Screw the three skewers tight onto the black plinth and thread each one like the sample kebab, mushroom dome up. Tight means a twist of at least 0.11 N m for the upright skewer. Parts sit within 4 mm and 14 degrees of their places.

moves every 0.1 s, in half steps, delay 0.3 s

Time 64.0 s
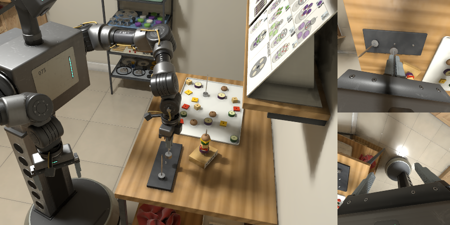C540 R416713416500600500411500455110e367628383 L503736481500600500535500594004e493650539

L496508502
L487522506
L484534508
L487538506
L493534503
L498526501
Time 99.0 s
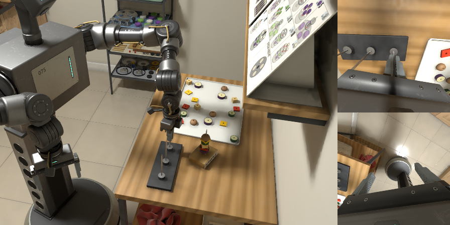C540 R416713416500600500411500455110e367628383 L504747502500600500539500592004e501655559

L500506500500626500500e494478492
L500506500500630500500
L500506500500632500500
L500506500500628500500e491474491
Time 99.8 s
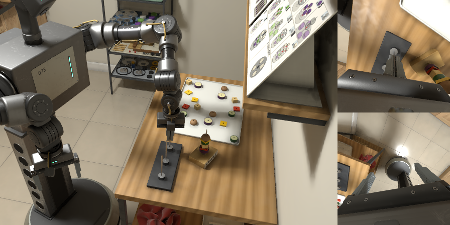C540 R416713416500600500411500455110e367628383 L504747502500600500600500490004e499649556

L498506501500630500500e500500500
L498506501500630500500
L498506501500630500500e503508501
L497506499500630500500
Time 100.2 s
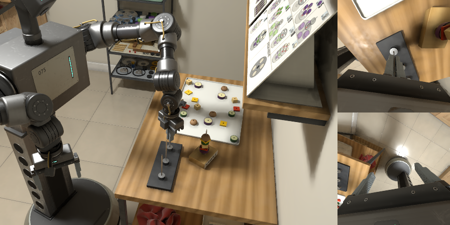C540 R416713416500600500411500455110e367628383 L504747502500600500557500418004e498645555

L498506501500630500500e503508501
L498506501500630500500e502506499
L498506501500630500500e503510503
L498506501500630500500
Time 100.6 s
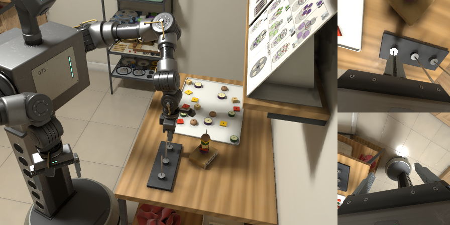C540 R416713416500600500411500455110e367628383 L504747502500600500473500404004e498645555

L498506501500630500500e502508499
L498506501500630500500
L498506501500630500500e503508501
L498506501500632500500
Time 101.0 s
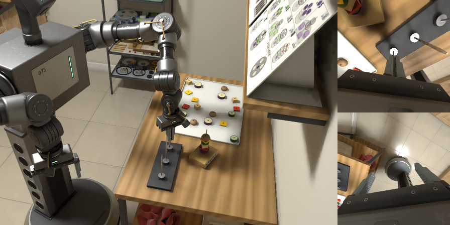C540 R416713416500600500411500455110e367628383 L504747502500600500409500459004e498645555

L498506501500630500500e503508501
L498506501500628500500
L498506501500630500500e503510501
L498506501500628500500
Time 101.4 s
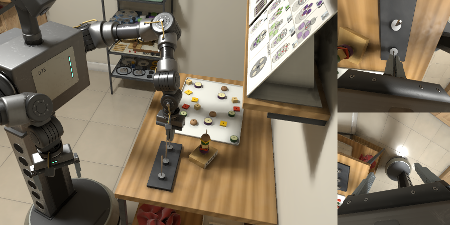C540 R416713416500600500411500455110e367628383 L504747502500600500410500543004e498645555

L500506500500620500500
L500506500500610500500e488476484
L500506500500586500500e479462474
L500506500500550500500
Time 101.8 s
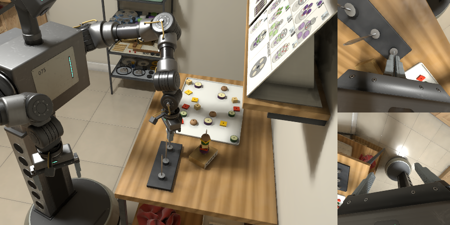C540 R416713416500600500411500455110e367628383 L504747502500600500474500597004e498645555

hold
hold
hold
L500506500500500500514
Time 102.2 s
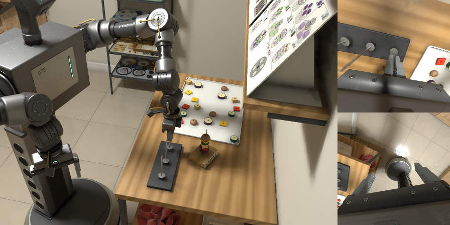C540 R416713416500600500411500455110e367628383 L504747502500600500522500598004e494639551

L500506500500500500509
L500504500
hold
L498498501500494500500
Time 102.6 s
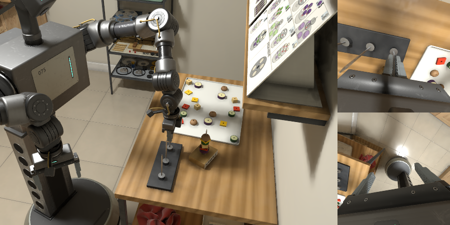C540 R416713416500600500411500455110e367628383 L504747502500600500522500598015e494639551

L498498501500456500500
L500498500500410500500
L502498499500380500500e520536524
L500500500500374500500
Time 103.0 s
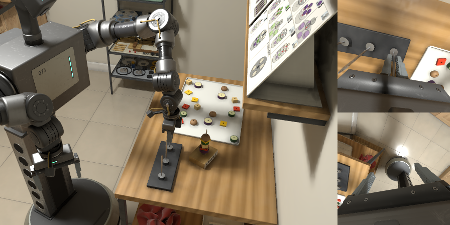C540 R416713416500600500411500455110e367628383 L504747502500600500519500598013e494639551

L501500502500370500500
L501500502500372500500
L500500500500372500500
L497500499500374500500
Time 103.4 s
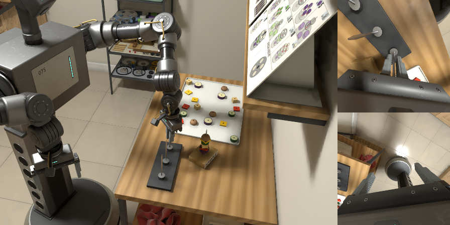C540 R416713416500600500411500455110e367628383 L504747502500600500443500582013e498645555

L500500500500374500500
L500500500500372500500e503514503
L500500500500372500500
L498500501500370500500
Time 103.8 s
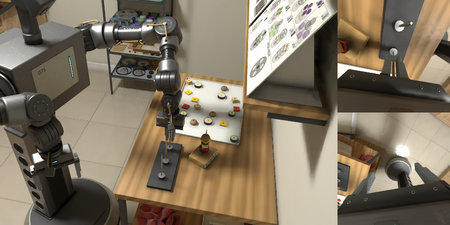C540 R416713416500600500411500455110e367628383 L504747502500600500400500510013e500650557

L498502501500370500500e503516501
L500500500500372500500e500504500
L500500500500372500500e497494495
L500500500500372500500
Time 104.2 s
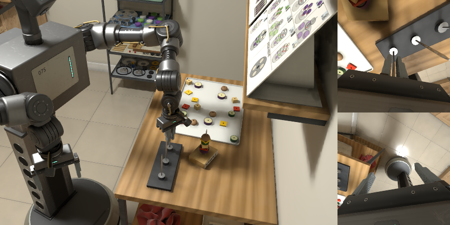C540 R416713416500600500411500455110e367628383 L504747502500600500429500430013e501654559

L500500500500372500500e499496498
L500500500500372500500
L500498500500372500500e498494496
L500500500501372502500e499498498
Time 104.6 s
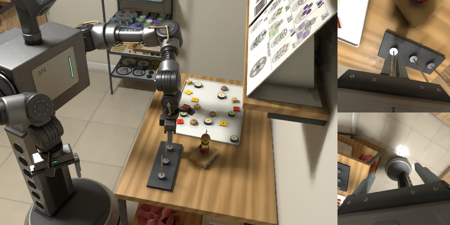C540 R416713416500600500411500455110e367628383 L504747502500600500508500400013e501655559

L500500500500372500500e499498498
L500500500500372500500e500500500
L498500501500372500500
L501500502500372500500e499498498
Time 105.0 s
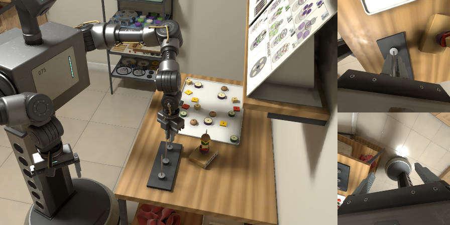C540 R416713416500600500411500455110e367628383 L504747502500600500582500442013e501654558

L501502502500372500500
L500498500500372500500e499498498
L498500501498372501500e500500500
L500498500500376500487
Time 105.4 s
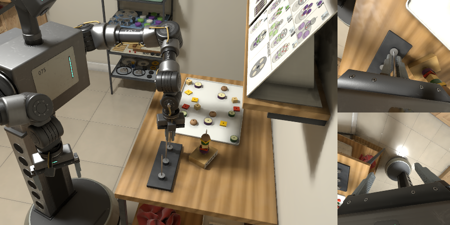C540 R416713416500600500411500455110e367628383 L504747502500600500597500525013e501655558

L500500500500414500500
L500500500500462500500
L500500500500492500500
L500500500500504500500
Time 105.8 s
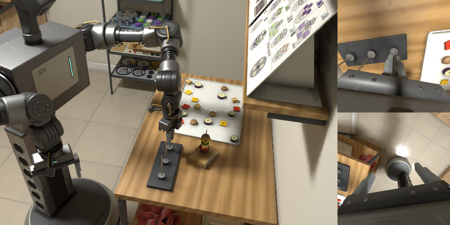C540 R416713416500600500411500455110e367628383 L504747502500600500546500589005e501655559

L500500500500544500500e498486501
L500500500500590500500
L500500500500622500500
L500500500500628500500e493476490
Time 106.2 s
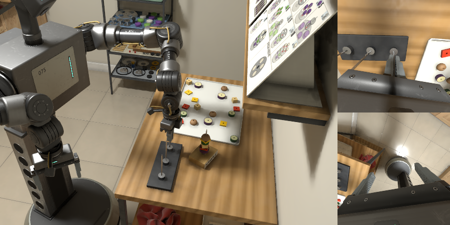C540 R416713416500600500411500455110e367628383 L504747502500600500541500591004e501657559

L500500500500628500500
L500500500500628500500
L500500500500628500500e490472489
L500500500500628500500
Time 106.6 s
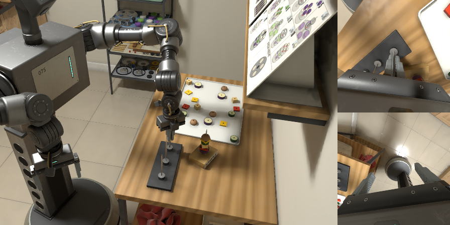C540 R416713416500600500411500455110e367628383 L504747502500600500594500534004e500653558

L498500501500628500500
L498500501500628500500e496490495
L498500501500628500500
L498500501500628500500e500500500
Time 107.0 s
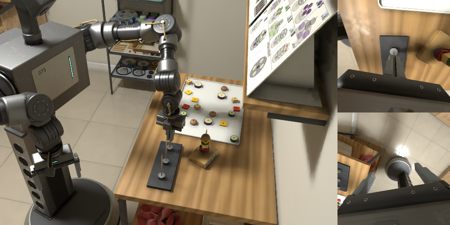C540 R416713416500600500411500455110e367628383 L504747502500600500587500450004e498647556

L498500501500628500500
L498500501500628500500e503506501
L498500501500628500500
L498500501500628500500e503504505
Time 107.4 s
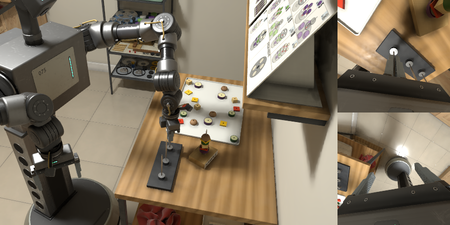C540 R416713416500600500411500455110e367628383 L504747502500600500518500402004e498645555

L498500501500628500500
L498500501500630500500e502504504
L498500501500628500500
L498500501500628500500e503508501
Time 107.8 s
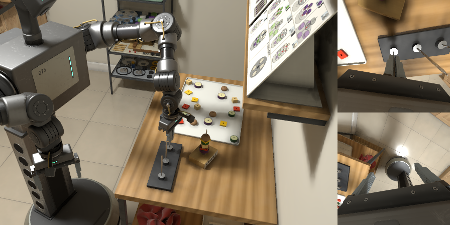C540 R416713416500600500411500455110e367628383 L504747502500600500436500423004e498645555

L498500501500628500500
L498500501500630500500e503504505
L498500501500630500500e500502500
L498500501500628500500e503508501
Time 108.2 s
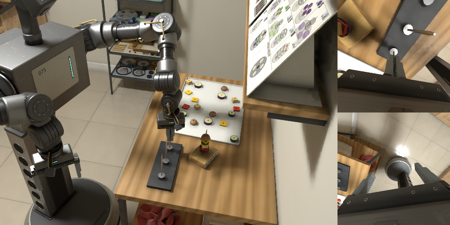C540 R416713416500600500411500455110e367628383 L504747502500600500400500499004e497645555

L498500501500628500500
L500500500500628500500
L500500500500628500500
L500500500500624500500e481464478
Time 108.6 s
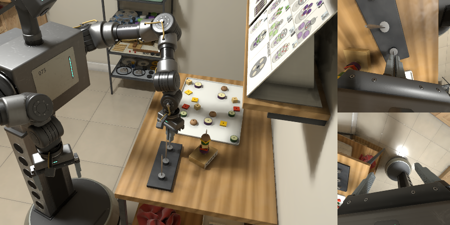C540 R416713416500600500411500455110e367628383 L504747502500600500435500576004e498645555

L500498500500584500500
L500498500500538500500
hold
hold
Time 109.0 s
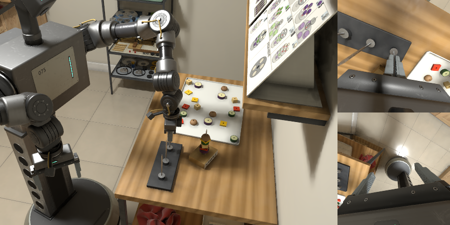C540 R416713416500600500411500455110e367628383 L504747502500600500514500599004e496641552

hold
L500498500500500500514
L500498500500500500509
hold
hold
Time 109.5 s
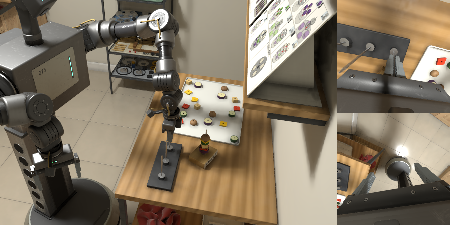C540 R416713416500600500411500455110e367628383 L504747502500600500522500598004e495639551

hold
hold
L500500500500478500500
L498500501500432500500
L498502501500392500500
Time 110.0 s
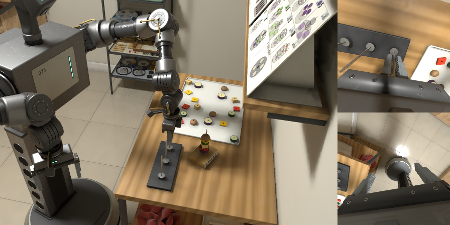C540 R416713416500600500411500455110e367628383 L504747502500600500522500598013e495639551

L500502500500374500500e519540522
L503500501500372500500
L501500502500372500500
L500500500500372500500
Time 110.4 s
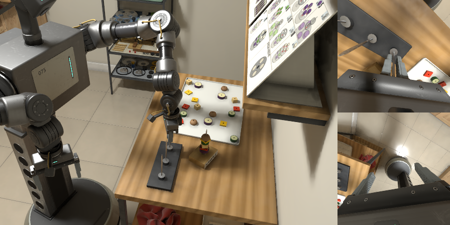C540 R416713416500600500411500455110e367628383 L504747502500600500473500596013e496641553

L497500499500372500500
L498500501500372500500
L500500500500372500500e504514505
L501500502500372500500
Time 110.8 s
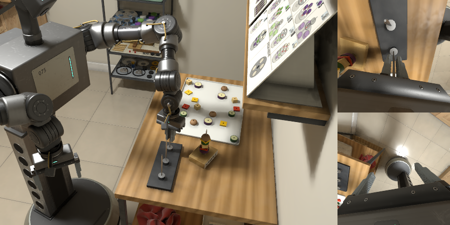C540 R416713416500600500411500455110e367628383 L504747502500600500409500541013e499649556

L500500500500372500500
L500500500500372500500
L500500500500374500500e502510499
L500500500500372500500e498494496
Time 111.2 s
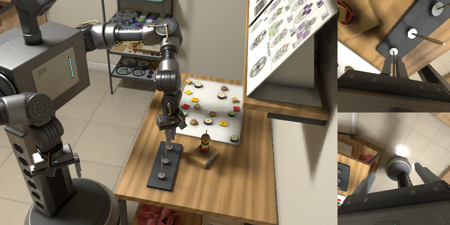C540 R416713416500600500411500455110e367628383 L504747502500600500410500456013e500652558

L498500501500370500500e497492495
L497500499500370500500e499500498
L500500500500372500500e499500498
L501500502500372500500
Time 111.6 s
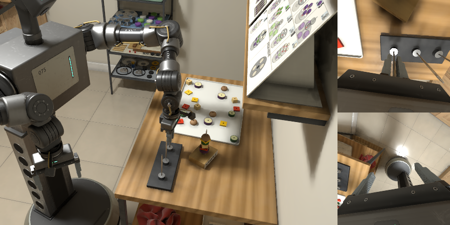C540 R416713416500600500411500455110e367628383 L504747502500600500475500403013e501655559

L501500502500372500500e499496498
L500500500500372500500
L500498500500372500500e497492495
L498500501500372500500
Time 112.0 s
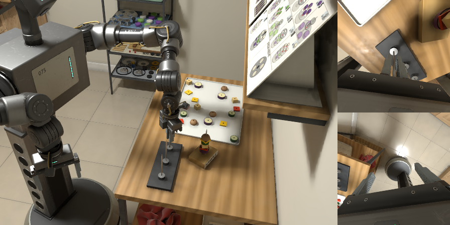C540 R416713416500600500411500455110e367628383 L504747502500600500559500419013e501655559

L500498500500372500500e498496496
L500502500498372501500e499498498
L500500500498372501500
L498500501500372500500e501502502
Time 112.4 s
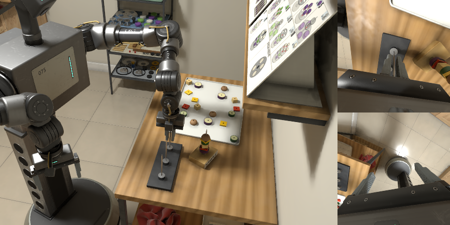C540 R416713416500600500411500455110e367628383 L504747502501600500600499493013e501655558

L500500500500372500500e500502500
L500498500500394500487
L500500500500438500500
hold
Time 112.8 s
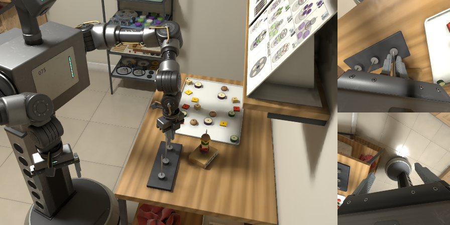C540 R416713416500600500411500455110e367628383 L504747502500600500570500572013e501656559

hold
L500500500500522500500
L500500500500568500500
L500500500500608500500e495478494
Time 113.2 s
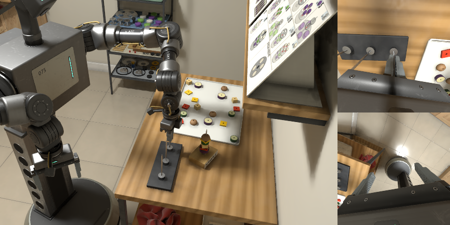C540 R416713416500600500411500455110e367628383 L504747502500600500538500592004e501656559

L500500500500626500500
L500500500500628500500
L500500500500630500500e491474486
L500500500500630500500
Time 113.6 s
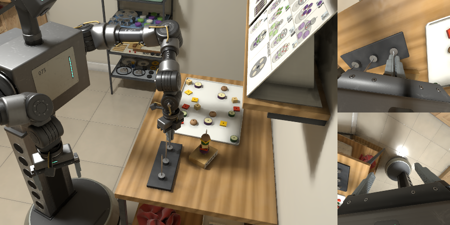C540 R416713416500600500411500455110e367628383 L504747502500600500578500563004e501654558

L500500500500628500500
L500500500500626500500e490472487
L500500500500628500500e492482488
L498500501500630500500
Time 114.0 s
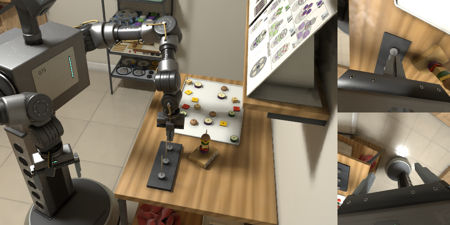C540 R416713416500600500411500455110e367628383 L504747502500600500598500481004e499649557

L498500501500628500500e500500500
L498500501500628500500e500500500
L498500501500628500500e501502502
L498500501500630500500e500500500
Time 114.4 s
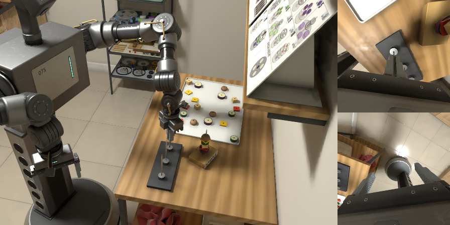C540 R416713416500600500411500455110e367628383 L504747502500600500549500413004e498645555

L498500501500628500500e501502502
L498500501500628500500e500500500
L498500501500630500500e501502502
L498500501500630500500
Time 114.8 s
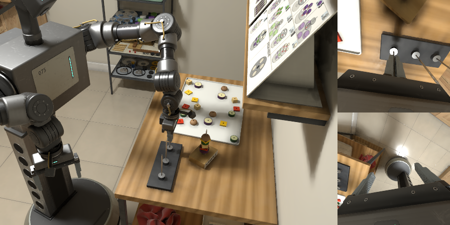C540 R416713416500600500411500455110e367628383 L504747502500600500464500407004e498645555

L498500501500628500500e501502502
L498500501500628500500
L498500501500628500500e503504505
L498498501500628500500
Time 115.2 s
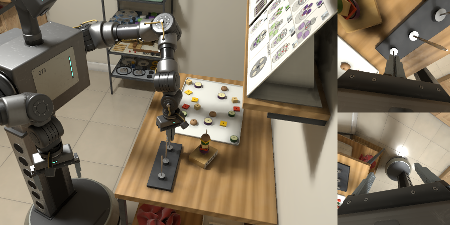C540 R416713416500600500411500455110e367628383 L504747502500600500405500467004e498645555

L500498500500628500500e502502504
L500498500500630500500e501500502
L500498500500630500500
L500498500500628500500
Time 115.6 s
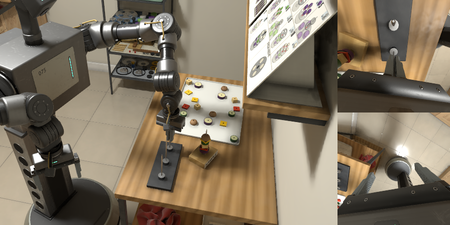C540 R416713416500600500411500455110e367628383 L504747502500600500414500551004e497645555

L500498500500628500500
L500498500500606500500e481464478
L501498502500560500500
hold
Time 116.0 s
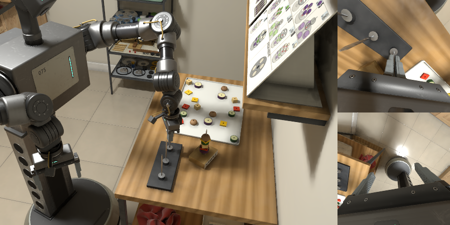C540 R416713416500600500411500455110e367628383 L504747502500600500485500599004e497644554

hold
hold
L500498500500500500500
hold
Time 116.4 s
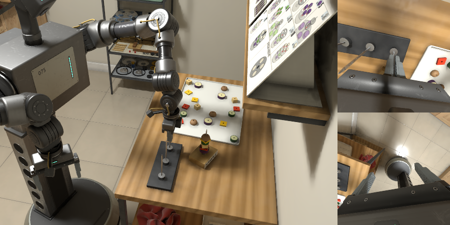C540 R416713415500600500411500455110e367628383 L504747502500600500522500598004e494639551

L500498500500500500515
L500498500500500500510
hold
hold
hold
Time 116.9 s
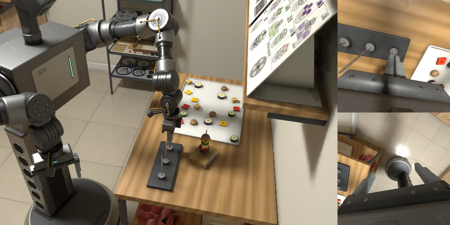C540 R416713416500600500411500455110e367628383 L504747502500600500522500598006e494639551

hold
L500500500500482500528
L500500500500442500500
L498500501500408500500
L498502501500394500500e519536522
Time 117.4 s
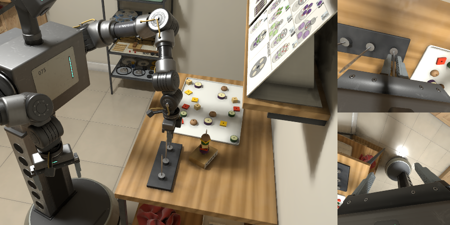C540 R416713416500600500411500455110e367628383 L504747502500600500522500598014e494639551

L501500502500392500500
L501500502500392500500
L500500500495402504500
L497500499485426511500
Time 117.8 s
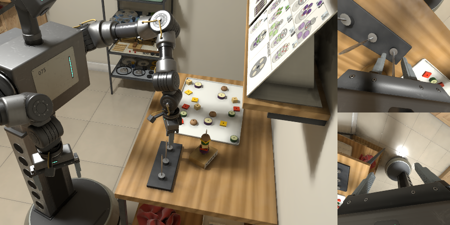C540 R416713416500600500411500455110e367628383 L504747502500600500471500596042e496643553

L496500500475444518500
L497500499467450520500
L499498498462450518500
L499496498460448514500
